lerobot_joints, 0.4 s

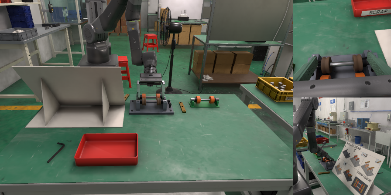R joints -42 59 110 -125 45 -11, 517 287 79, 77 -8 -63, -10 -99 0, 110. Torso joints 532. Base. Camera 1335 141 504, -88 13 -46, 14 99 2
{"j1.pos": -41.9, "j2.pos": 59.5, "j3.pos": 110.0, "j4.pos": -124.6, "j5.pos": 44.6, "j6.pos": -11.3, "grip.pos": 100, "t1.pos": 532.3, "forward.pos": 0.0, "left.pos": 0.0, "turn_left.pos": 0.0}

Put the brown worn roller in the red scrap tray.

{"j1.pos": -41.9, "j2.pos": 59.5, "j3.pos": 110.0, "j4.pos": -124.8, "j5.pos": 44.7, "j6.pos": -11.0, "grip.pos": 64, "t1.pos": 532.2, "forward.pos": 0.0, "left.pos": -0.1, "turn_left.pos": 0.0}
